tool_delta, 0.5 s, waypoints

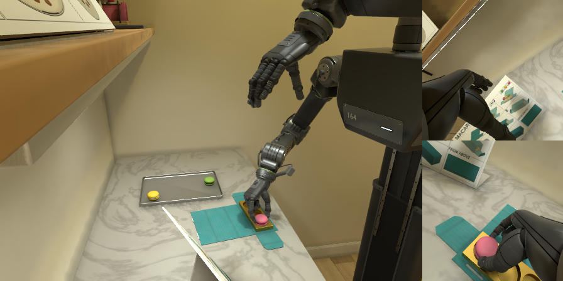R 143 555 744, 16 94 -30, -89 0 -46, 23, tips 13 14 105, 13 62 105, 5 37 52, -9 36 47, -18 35 43. L 119 127 523, 0 100 0, 94 0 33, 81, tips 13 10 103, 18 -89 104, 3 -90 105, -11 -90 102, -24 -88 86. Base. Camera 1408, -1 37 93, 100 2 0

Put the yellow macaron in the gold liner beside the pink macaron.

R499500501500500500511t500492500i500509500m500500503r501499500l500499502 L500500500
